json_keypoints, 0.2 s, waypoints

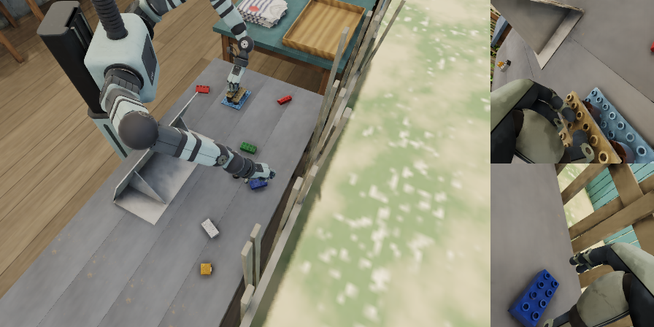R 514 -390 64, 0 0 -100, 97 23 0, 81, tips 13 -8 104, 20 87 105, 5 87 106, -8 34 55. L 434 87 52, 0 0 -100, 50 87 0, 6, tips 14 -26 90, 15 -52 92, 6 -37 60, -8 -34 54. Base. Camera 433 -855 945, 3 52 -86, 100 -5 1
{"right": {"points": [514.1, -390.3, 183.7, 465.1, -401.9, 63.7, 562.9, -378.4, 63.6], "thumb": [12.7, -8.2, 104.0], "index": [20.0, 86.9, 105.1], "middle": [5.1, 86.8, 105.6], "ring": [-8.3, 33.8, 55.5]}, "left": {"points": [433.4, 87.2, 171.6, 440.1, 98.8, 51.6, 427.0, 76.0, 51.6], "thumb": [14.1, -25.7, 90.5], "index": [14.8, -52.3, 91.8], "middle": [5.6, -37.0, 60.1], "ring": [-8.3, -33.8, 53.5]}, "base": [0.0, 0.0, 0.000]}

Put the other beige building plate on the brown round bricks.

{"right": {"points": [514.4, -390.6, 183.6, 465.2, -402.3, 63.7, 563.0, -378.6, 63.5], "thumb": [12.7, -8.3, 104.3], "index": [19.9, 86.1, 105.4], "middle": [5.1, 87.0, 105.6], "ring": [-8.4, 34.0, 55.0]}, "left": {"points": [432.5, 88.5, 170.0, 438.8, 99.4, 50.1, 426.5, 77.9, 50.0], "thumb": [14.2, -26.7, 90.2], "index": [14.8, -51.3, 91.5], "middle": [5.6, -37.1, 60.2], "ring": [-8.3, -33.7, 53.9]}, "base": [0.0, 0.1, 0.000]}
